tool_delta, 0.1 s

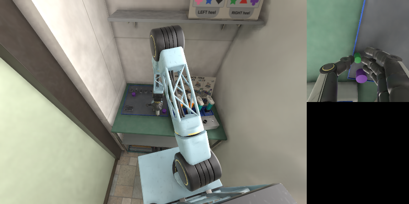R 33 902 617, -1 100 4, -12 -4 99, 17, tips 0 -21 177, 30 28 178, 0 19 179, -30 27 178. Base. Camera 952, 0 77 64, 100 0 0

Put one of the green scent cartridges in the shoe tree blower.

R499503467500500500485t500509497i500500500m500488496r500500500 B500500500
